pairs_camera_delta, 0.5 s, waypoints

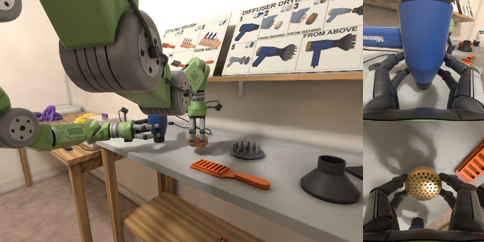R 63 69 759, 4 97 23, -13 23 -97, 60, tips 19 -38 146, 18 38 146, -18 38 146, -18 -38 146. L -95 27 795, 99 -7 9, 11 22 -97, 68, tips 19 43 146, 18 -42 146, -18 -33 146, -18 35 146. Base. Camera 293, -4 -97 -22

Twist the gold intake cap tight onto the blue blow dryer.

R: position x=-46 y=-151 z=-25 rotation rx=-1.1 ry=-21.0 rz=-4.6 grip=-15 thumb thumb_x=-1 thumb_y=+28 thumb_z=-8 index index_x=+0 index_y=-40 index_z=-14 middle middle_x=+0 middle_y=-41 middle_z=-14 ring ring_x=+0 ring_y=+41 ring_z=-13 | L: position x=+0 y=-1 z=+0 rotation rx=+0.2 ry=+0.0 rz=+0.0 grip=-15 thumb thumb_x=+0 thumb_y=-28 thumb_z=-6 index index_x=+1 index_y=+41 index_z=-12 middle middle_x=+1 middle_y=+40 middle_z=-16 ring ring_x=+1 ring_y=-41 ring_z=-16 | base forward=+0 left=+0 turn_left=+0.0
